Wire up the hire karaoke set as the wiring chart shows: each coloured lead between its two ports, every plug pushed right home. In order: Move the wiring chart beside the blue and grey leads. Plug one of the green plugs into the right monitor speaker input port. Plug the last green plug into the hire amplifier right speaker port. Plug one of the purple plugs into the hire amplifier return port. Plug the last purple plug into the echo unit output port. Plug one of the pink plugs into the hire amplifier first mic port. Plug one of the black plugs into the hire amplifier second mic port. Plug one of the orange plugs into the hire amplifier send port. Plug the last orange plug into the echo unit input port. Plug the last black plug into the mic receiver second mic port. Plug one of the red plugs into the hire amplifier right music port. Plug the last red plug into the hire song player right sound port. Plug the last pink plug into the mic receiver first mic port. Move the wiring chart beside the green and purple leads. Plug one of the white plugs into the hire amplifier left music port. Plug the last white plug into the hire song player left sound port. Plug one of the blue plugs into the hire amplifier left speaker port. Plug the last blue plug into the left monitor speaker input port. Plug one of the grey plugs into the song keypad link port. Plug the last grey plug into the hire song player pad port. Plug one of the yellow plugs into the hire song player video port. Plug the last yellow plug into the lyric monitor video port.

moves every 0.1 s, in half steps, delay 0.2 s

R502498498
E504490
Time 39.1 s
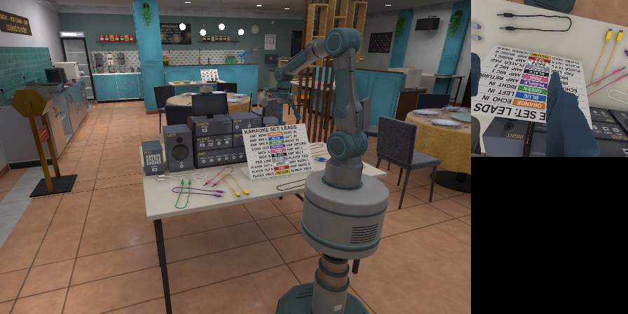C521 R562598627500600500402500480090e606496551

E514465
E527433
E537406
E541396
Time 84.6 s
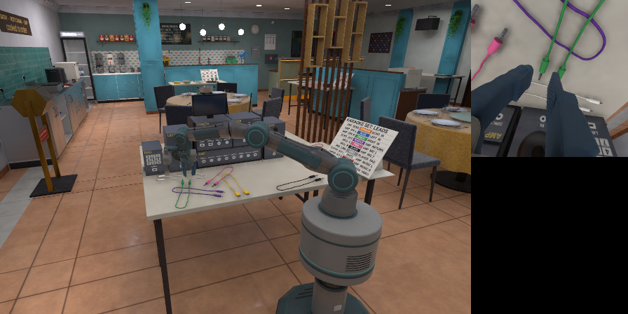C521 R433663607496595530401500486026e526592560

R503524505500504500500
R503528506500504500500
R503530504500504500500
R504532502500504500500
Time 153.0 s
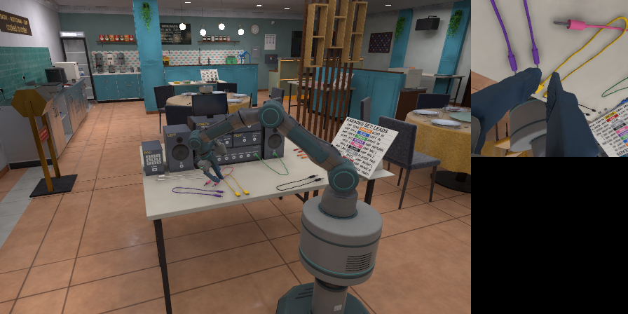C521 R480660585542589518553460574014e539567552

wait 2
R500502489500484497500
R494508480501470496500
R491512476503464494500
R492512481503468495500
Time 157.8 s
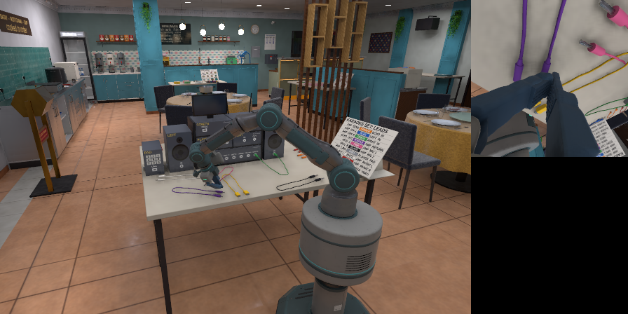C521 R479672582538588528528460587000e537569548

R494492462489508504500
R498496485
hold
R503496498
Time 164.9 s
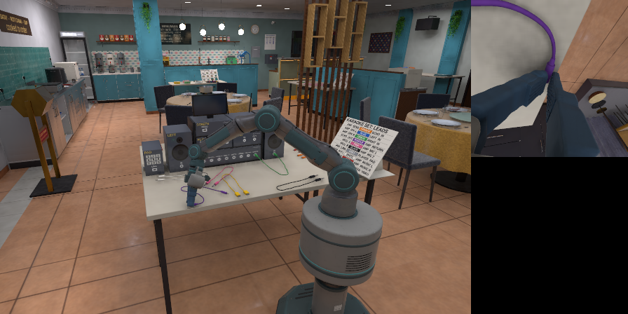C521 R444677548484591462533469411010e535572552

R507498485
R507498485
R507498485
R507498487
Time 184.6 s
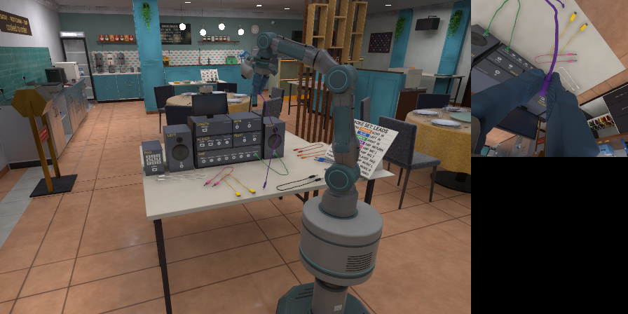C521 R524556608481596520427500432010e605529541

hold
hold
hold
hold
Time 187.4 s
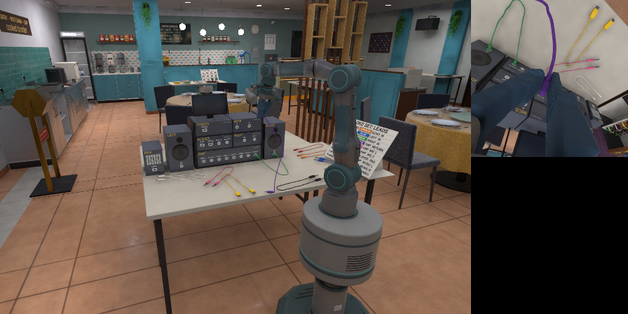C521 R532590625484596522418500443010e608529541

R511546527503506499500
R510544528503508499500
R510542530500508500500
R508546529500506500500
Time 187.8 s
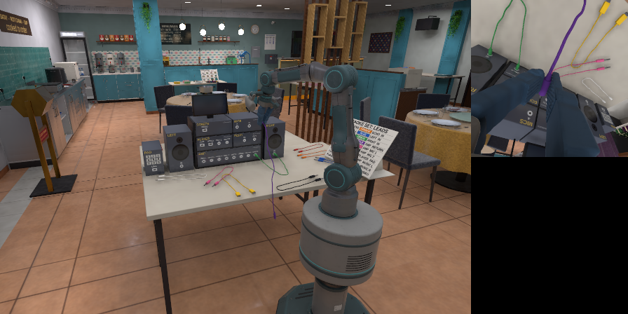C521 R534600631486596523415500447010e605530545

R508546526502506501500
R508546526502506501500
R505548528500506500500
R500548530500506500500
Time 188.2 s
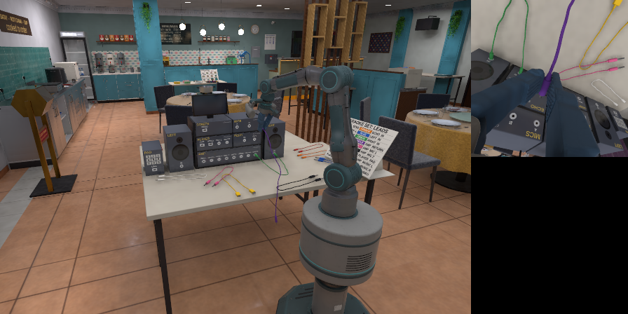C521 R535610637487596524413500451010e603531549

R497546530500506500500
R498544530502506501500
R496544529
R496544527502504501500
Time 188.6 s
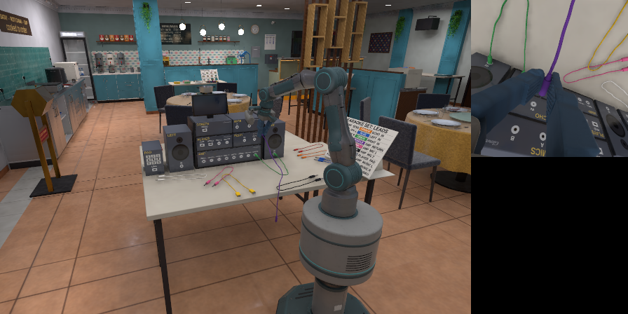C521 R535621644488596524411500455010e599533556

R494544526502504501500
R494544526502506501500
R495546529
R497546531500504500500
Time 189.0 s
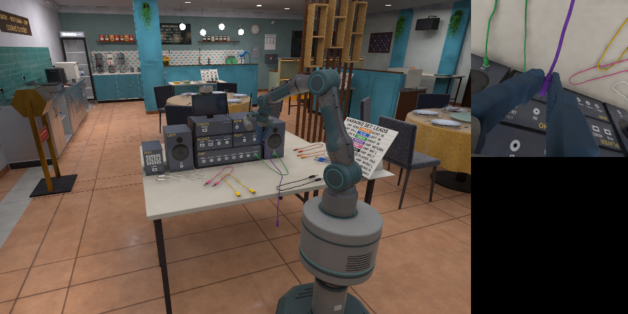C521 R534631650488596525409500458010e594536562

R497546531500504500500
R496548529502506501500
R495548526502506501500
R493548527
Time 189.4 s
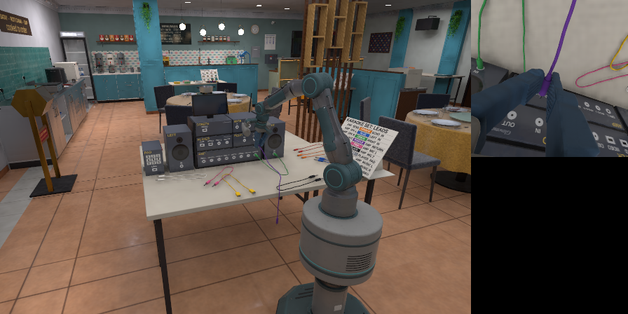C521 R532642657490596525408500461010e589540570

R493546527502504501500
R493548528
R492548527
R490548526500500500500
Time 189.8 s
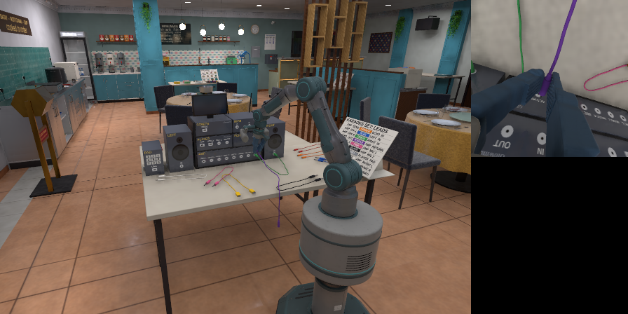C521 R531653663490596526407500464010e585545578

R489546528
R489542530
R486536531
R485526533
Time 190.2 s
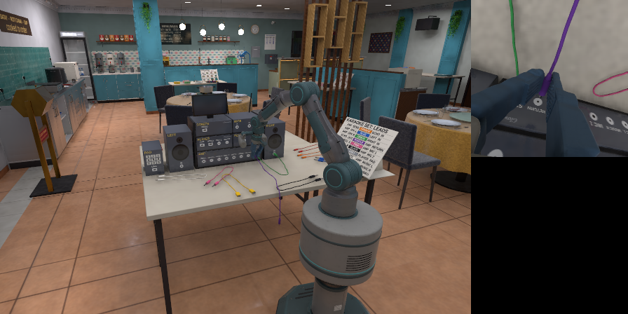C521 R528663669491596526406500465010e580551585

R488516532
R495506526
R497500518
R498498510
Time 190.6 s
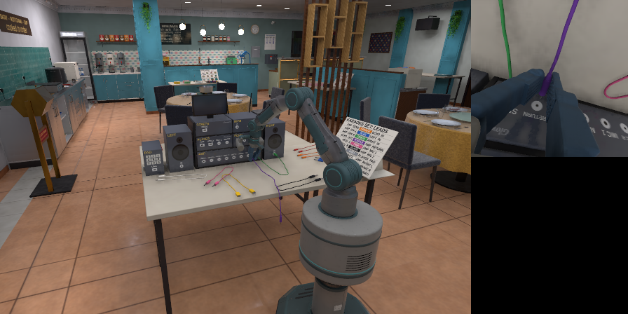C521 R525670676491596526406500465010e576558592

hold
hold
hold
R503496499
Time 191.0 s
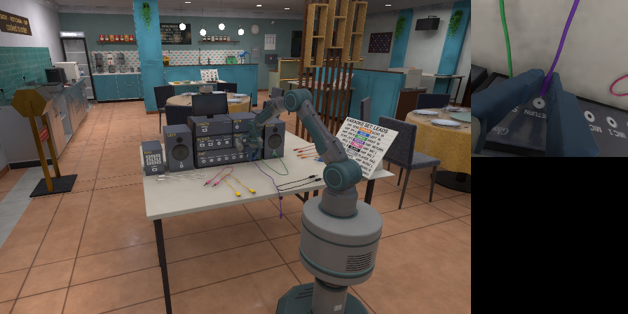C521 R524671679491596526406500465010e576560594

hold
hold
hold
hold
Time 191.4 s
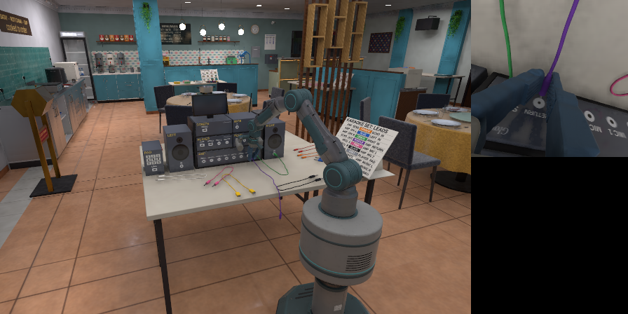C521 R524670679491596526406500465010e576560594

hold
hold
R499496502
R499496504
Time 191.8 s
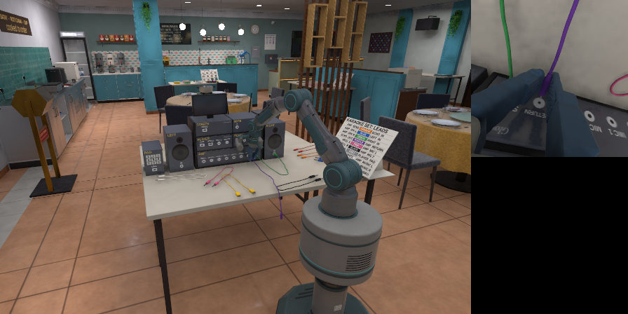C521 R524670679491596526406500465010e576559594

R497496507
R496494509
R496496509
R499496508
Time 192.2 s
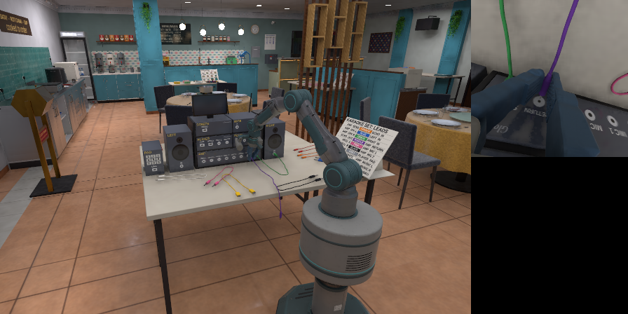C521 R524670680491596526406500465010e575560594

R500496506
hold
R499496502
hold
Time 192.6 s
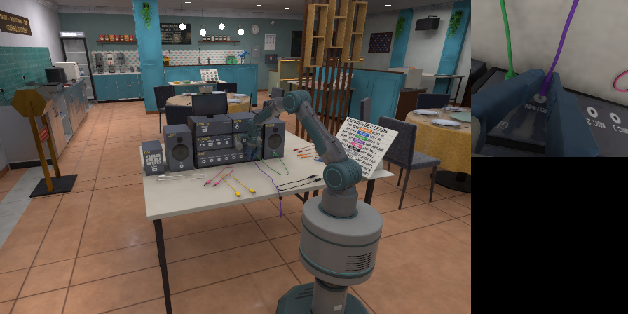C521 R523670682491596526406500465010e575562595

hold
hold
hold
hold
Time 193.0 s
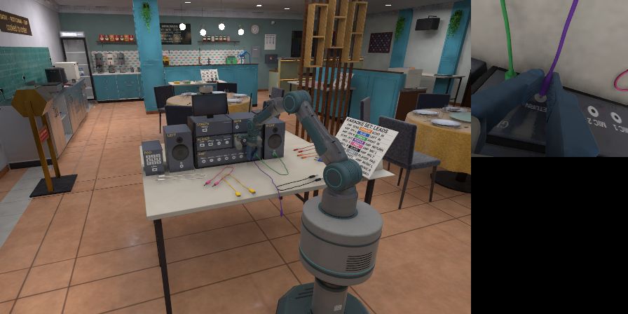C521 R523670682491596526406500465010e575562596

R499496502
R498498506
R497498507
R497498507
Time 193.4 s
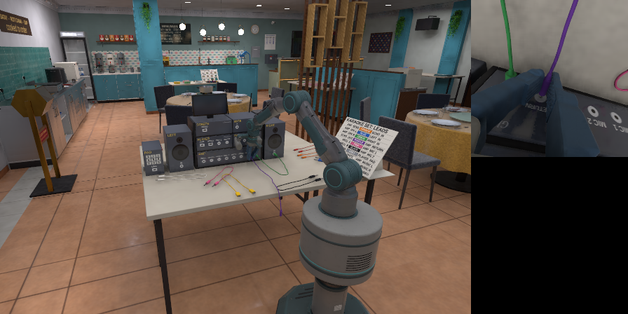C521 R523670682491596526406500465010e575562596

R497498507
R497498507
R496498509
R496498511
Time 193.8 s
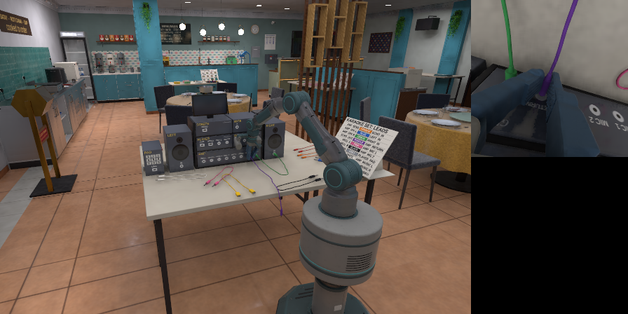C521 R522670683491596526406500465010e574563596

R495500513
R496500511
hold
hold
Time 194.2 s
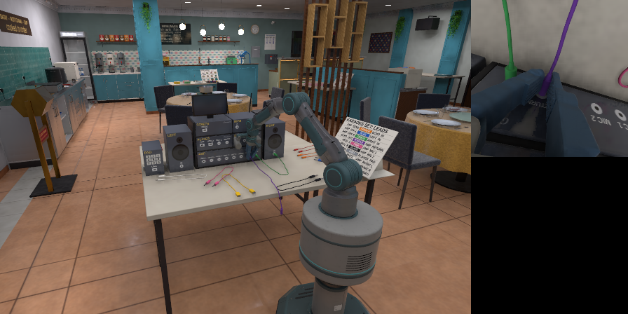C521 R522670684491596526406501465010e574564597

hold
hold
hold
hold
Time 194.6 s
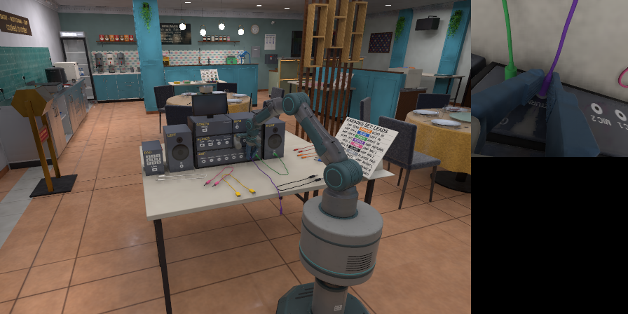C521 R522670684491596526406501465010e574564598

hold
hold
hold
hold
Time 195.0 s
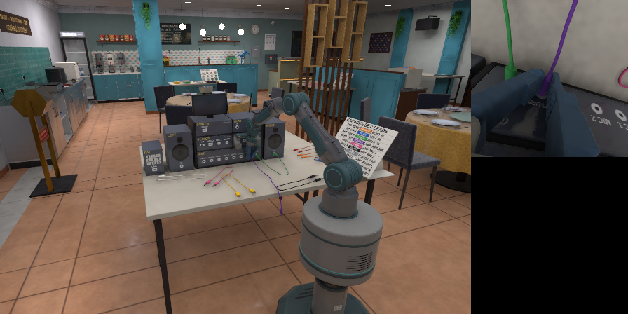C521 R522670684491596525406501465010e574564598

hold
hold
hold
hold
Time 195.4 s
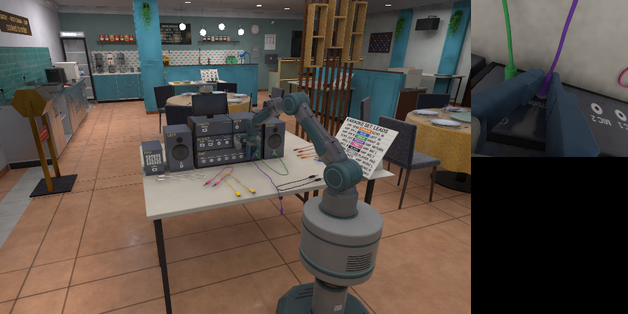C521 R522670684491596525406501465010e574564598

hold
hold
hold
hold
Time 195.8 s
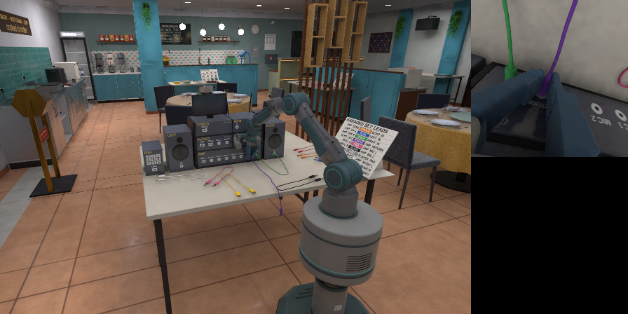C521 R522670684491596525406501465010e574564598

hold
R499500508
R500500504
R499500502
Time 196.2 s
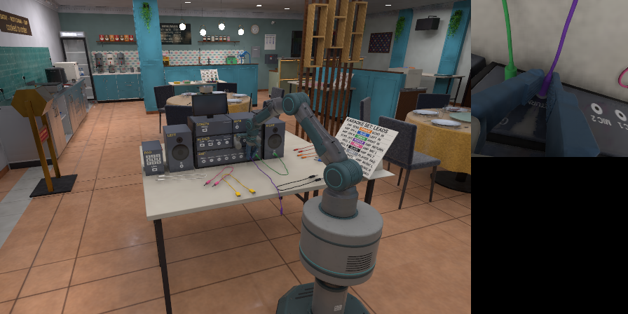C521 R522670684491596525406501465010e574564598

R500498500
hold
hold
R500498500502500501515
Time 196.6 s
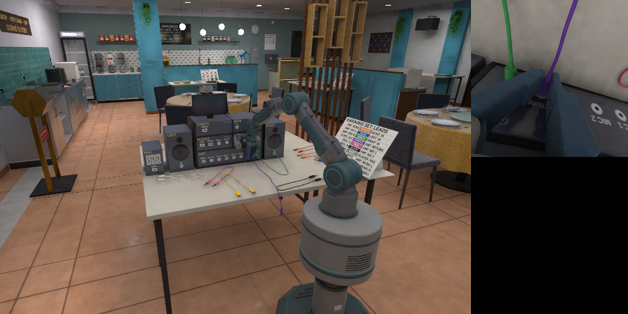C521 R522670684491596526406500465010e574564597

R500498500502500501508
hold
hold
hold
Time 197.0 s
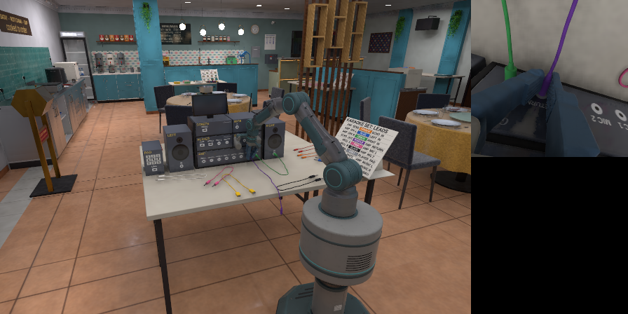C521 R522670684491596526406501466010e574564597

R503496497
hold
hold
hold
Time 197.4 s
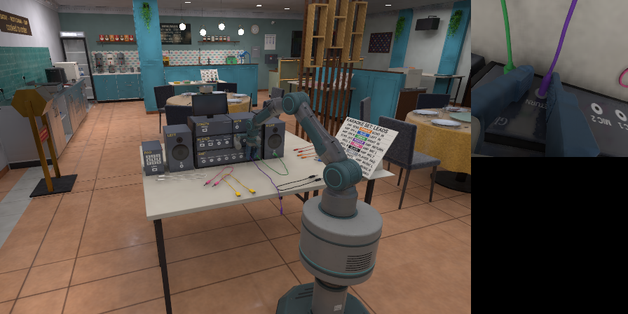C521 R522670685491596527406501465023e574563597

hold
R501492496
R503486493
R504480489
